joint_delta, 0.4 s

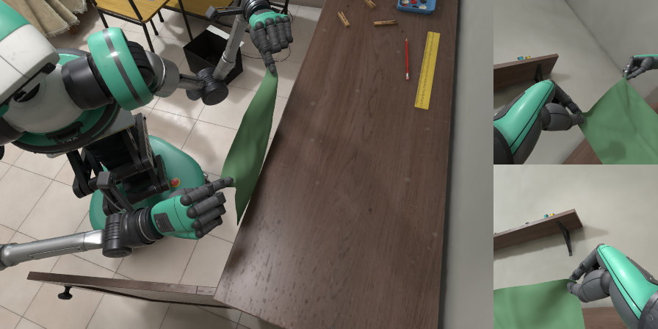R joints 114 4 -91 78 -92 -20 -137, 556 308 1001, -14 97 -17, 59 22 78, 0, tips 14 34 125, 17 48 124, 6 44 68, -10 41 60, -22 41 55. L joints 11 36 90 125 105 -79 -21, 354 500 1003, 82 -14 -55, -55 9 -83, 0, tips 15 -40 126, 16 -54 126, 6 -44 68, -10 -41 60, -22 -41 55. Torso joints 62. Camera 780 285 1454, -46 14 -88, 42 90 -8

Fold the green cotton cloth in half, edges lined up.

R499501501501503501496500t501506498i500496498m500500500r500500500l500500500 L500499500501500500500500t500489497i502509497m500500500r500500500l501501500
